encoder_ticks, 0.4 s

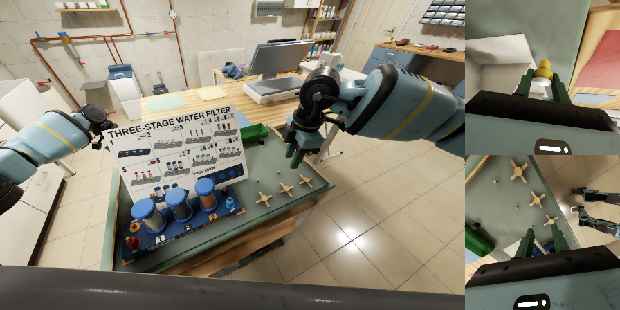R joints 113 36 -88 101 -85 94 149, 479 -155 1057, 0 0 -100, -99 -12 0, 34. L joints 91 49 -74 53 109 -82 95, 586 396 937, 4 -50 -87, 100 9 0, 36. Torso joints 471. Base. Head 3 45. Camera 151 5 1393, 71 4 -71, 5 -100 0
3335,2456,1051,3199,1084,3122,3742,34,3079,2609,1204,2657,3293,1116,3126,36,471,0,0,2048,2082,2559

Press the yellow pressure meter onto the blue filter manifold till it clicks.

3335,2456,1051,3199,1084,3122,3742,34,3078,2608,1204,2655,3293,1116,3125,27,471,-3,-23,2117,2082,2559
